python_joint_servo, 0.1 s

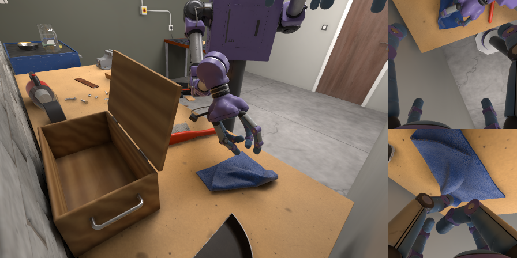R joints 28 -5 94 54 -117 -82, 714 -132 91, 43 35 -83, -61 79 1, 36, tips 0 -10 179, -23 0 138, 0 46 179, -68 0 179. L joints 116 -20 2 79 -158 156, 685 -7 500, 0 0 -100, -44 -90 0, 195, tips 0 110 179, 110 0 179, 0 -110 179, -110 0 179. Camera 1196 -324 478, -84 7 -54, 5 100 5
right.servo_j([0.497, -0.092, 1.645, 0.946, -2.041, -1.427])
right.gripper.move(0.036)
right.move_thumb(0.000, -0.010, 0.179)
right.move_index(-0.023, 0.000, 0.138)
right.move_middle(0.000, 0.046, 0.179)
right.move_ring(-0.068, 0.000, 0.179)
left.servo_j([2.022, -0.351, 0.039, 1.373, -2.763, 2.716])
left.gripper.move(0.195)
left.move_thumb(0.000, 0.110, 0.179)
left.move_index(0.110, 0.000, 0.179)
left.move_middle(0.000, -0.110, 0.179)
left.move_ring(-0.110, 0.000, 0.179)

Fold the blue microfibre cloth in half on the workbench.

right.servo_j([0.522, -0.126, 1.553, 0.914, -1.912, -1.574])
right.move_index(-0.023, 0.000, 0.137)
right.move_middle(0.000, 0.046, 0.180)
right.move_ring(-0.067, 0.000, 0.179)
left.servo_j([2.021, -0.351, 0.041, 1.375, -2.765, 2.718])
